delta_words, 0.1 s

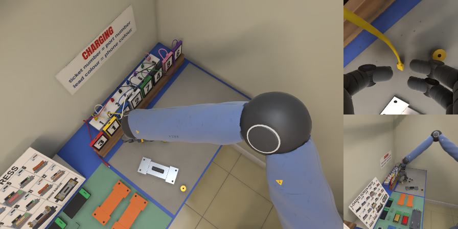R -133 1021 267, 0 100 0, 98 0 21, 23, tips 0 -24 158, 15 22 160, -15 22 160. Base. Camera 1880, 1 94 35, 100 -1 0

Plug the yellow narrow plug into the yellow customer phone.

R right 1 away 1 tipaway 1 close 1t500502500i500499500m500500500 B500500501
